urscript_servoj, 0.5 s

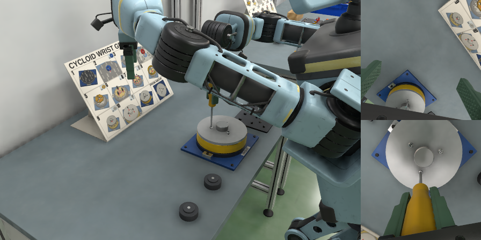R joints 112 6 -80 95 -89 100 34, 421 40 187, 1 -1 -100, -81 58 -1, 27. L joints 134 19 -100 54 -72 100 71, 617 188 303, 0 0 -100, 60 -80 0, 110. Torso joints 447. Base. Camera 12 855 688, 46 -70 -54, -84 -54 0
servoj([1.9591, 0.1127, -1.3987, 1.6590, -1.5559, 1.7485, 0.5965]) # right
rq_move(193) # right
servoj([2.3306, 0.3391, -1.7481, 0.9409, -1.2501, 1.7400, 1.2397]) # left
rq_move(1) # left
set_torso([0.447])
set_base([0.000, 0.000, 0.0000])

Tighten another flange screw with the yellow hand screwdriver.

servoj([1.9351, 0.1179, -1.4144, 1.6612, -1.5742, 1.7280, 1.1502]) # right
rq_move(254) # right
servoj([2.3311, 0.3341, -1.7479, 0.9284, -1.2506, 1.7426, 1.2326]) # left
set_torso([0.446])
set_base([0.000, 0.000, 0.0002])
